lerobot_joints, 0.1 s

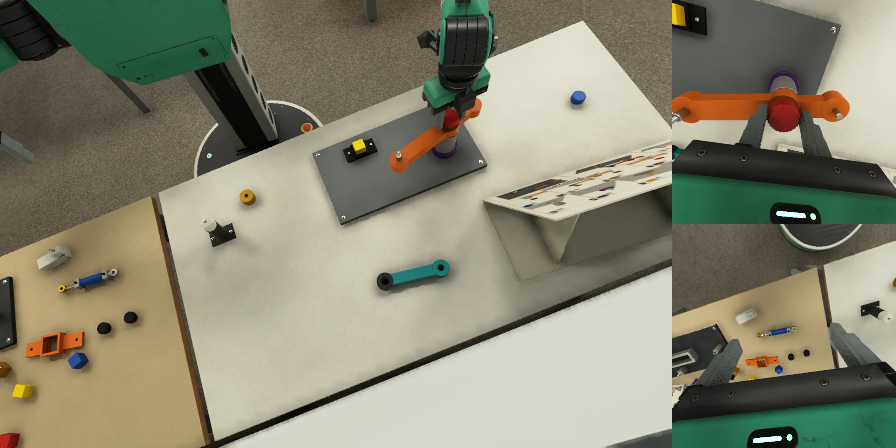R joints 113 64 -79 126 118 -109 67, 399 -290 320, 0 0 -100, 0 100 0, 110. L joints 54 90 -50 110 91 -94 29, 446 548 138, 0 1 -100, -17 99 1, 40. Torso joints 562. Camera 899 310 891, -36 -5 -93, 23 96 -14
{"right_j1.pos": 112.6, "right_j2.pos": 64.5, "right_j3.pos": -78.5, "right_j4.pos": 125.6, "right_j5.pos": 117.7, "right_j6.pos": -109.3, "right_j7.pos": 66.9, "right_grip.pos": 100, "left_j1.pos": 53.7, "left_j2.pos": 90.3, "left_j3.pos": -50.0, "left_j4.pos": 109.6, "left_j5.pos": 91.0, "left_j6.pos": -93.5, "left_j7.pos": 29.4, "left_grip.pos": 37, "t1.pos": 562.3}

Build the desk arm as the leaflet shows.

{"right_j1.pos": 112.6, "right_j2.pos": 64.5, "right_j3.pos": -78.5, "right_j4.pos": 125.6, "right_j5.pos": 117.7, "right_j6.pos": -109.3, "right_j7.pos": 66.9, "right_grip.pos": 100, "left_j1.pos": 53.6, "left_j2.pos": 90.4, "left_j3.pos": -50.0, "left_j4.pos": 109.9, "left_j5.pos": 90.7, "left_j6.pos": -93.1, "left_j7.pos": 29.5, "left_grip.pos": 33, "t1.pos": 562.3}
